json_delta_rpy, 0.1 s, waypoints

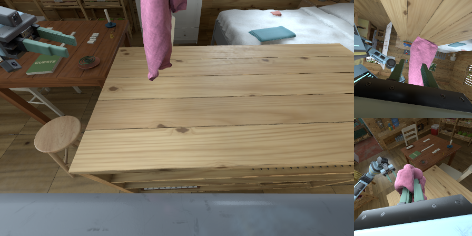R 622 1 1354, 31 79 -53, 93 -37 -1, 7. L 527 271 1104, 7 -95 -31, 100 7 0, 44. Base. Head 0 55. Camera 197 0 1270, 57 0 -82, 0 -100 0

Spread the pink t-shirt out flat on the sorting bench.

{"right": {"position": {"x": 5.1, "y": -13.6, "z": 23.2}, "rotation": {"roll": 1.7, "pitch": -1.0, "yaw": 1.2}}, "left": {"position": {"x": 0.5, "y": 0.1, "z": -0.1}, "rotation": {"roll": -0.1, "pitch": 0.3, "yaw": -0.1}}, "base": {"forward": 0.0, "left": -1.0, "turn_left": 0.0}, "head": {"pan": 0.0, "tilt": -0.5}}
